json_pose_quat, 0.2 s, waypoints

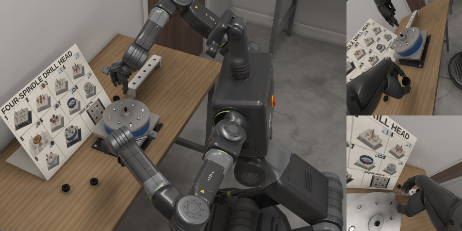R 478 -7 175, -1 0 -100, 72 -70 -1, 42, tips 15 18 124, 23 75 125, 6 75 125, -10 41 66, -21 39 60. L 391 279 113, 0 0 -100, -54 84 0, 12, tips 16 -28 124, 15 -65 125, 7 -45 63, -10 -43 56, -22 -42 50. Camera -45 1357 1391, 17 -71 -68, -97 -23 0
{"right": {"position": [0.478, -0.007, 0.175], "rotation": [0.003, -0.922, -0.388, 0.004], "gripper": 0.042, "thumb": [0.015, 0.018, 0.124], "index": [0.023, 0.075, 0.125], "middle": [0.006, 0.075, 0.125], "ring": [-0.010, 0.041, 0.066], "little": [-0.021, 0.039, 0.060]}, "left": {"position": [0.391, 0.279, 0.113], "rotation": [0.002, 0.280, -0.960, 0.002], "gripper": 0.012, "thumb": [0.016, -0.028, 0.124], "index": [0.015, -0.065, 0.125], "middle": [0.007, -0.045, 0.063], "ring": [-0.010, -0.043, 0.056], "little": [-0.022, -0.042, 0.050]}}

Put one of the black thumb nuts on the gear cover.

{"right": {"position": [0.489, -0.028, 0.174], "rotation": [0.002, -0.908, -0.419, 0.002], "thumb": [0.015, 0.019, 0.124], "little": [-0.021, 0.039, 0.059]}, "left": {"position": [0.392, 0.270, 0.121], "rotation": [0.001, 0.329, -0.944, 0.001], "gripper": 0.000, "thumb": [0.017, -0.038, 0.122], "index": [0.016, -0.056, 0.123], "little": [-0.021, -0.041, 0.051]}}
